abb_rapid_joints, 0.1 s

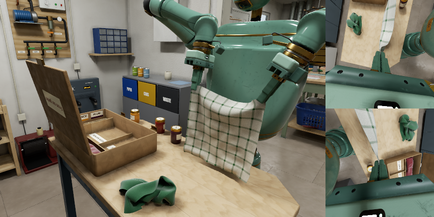R joints 131 21 -109 128 126 -82 35, 337 -57 291, 20 0 -98, 98 0 20, 2. L joints 95 72 -78 141 122 -84 1, 338 183 296, 19 -42 -89, -98 1 -21, 2. Torso joints 388. Base. Camera 928 405 438, -65 -70 -30, -73 68 1
T_ROB_R: MoveAbsJ [130.6,20.9,-109.0,128.4,125.8,-81.6,34.6], vmax, fine, tool0;
T_ROB_R: g_MoveTo 1.8;
T_ROB_L: MoveAbsJ [95.4,71.7,-77.6,141.1,122.4,-83.6,1.4], vmax, fine, tool0;
T_ROB_L: g_MoveTo 1.7;
Set_torso [387.5];
Set_base [0.0,0.0,0.0];

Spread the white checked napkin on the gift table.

T_ROB_R: MoveAbsJ [128.5,20.8,-110.1,127.8,123.6,-80.9,34.3], vmax, fine, tool0;
T_ROB_R: g_MoveTo 0.7;
T_ROB_L: MoveAbsJ [94.0,70.6,-78.8,140.3,120.5,-84.0,1.6], vmax, fine, tool0;
T_ROB_L: g_MoveTo 0.0;
Set_base [-0.1,0.0,0.0];
